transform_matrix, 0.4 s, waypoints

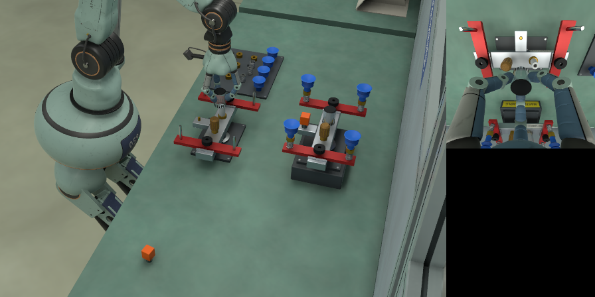R 352 -35 172, 0 -1 -100, 50 87 -1, 27, tips 0 -21 146, 20 11 145, -18 10 146. Base. Camera 791 -1382 1230, -23 71 -66, 95 30 -1
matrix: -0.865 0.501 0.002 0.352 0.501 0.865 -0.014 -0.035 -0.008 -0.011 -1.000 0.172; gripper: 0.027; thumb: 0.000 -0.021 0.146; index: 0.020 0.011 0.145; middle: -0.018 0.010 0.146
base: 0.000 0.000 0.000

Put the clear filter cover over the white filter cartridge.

matrix: -0.963 0.268 -0.002 0.347 0.268 0.963 -0.003 -0.002 0.001 -0.003 -1.000 0.155; gripper: 0.012; thumb: 0.000 -0.005 0.138; index: -0.002 0.000 0.134; middle: 0.004 -0.002 0.133
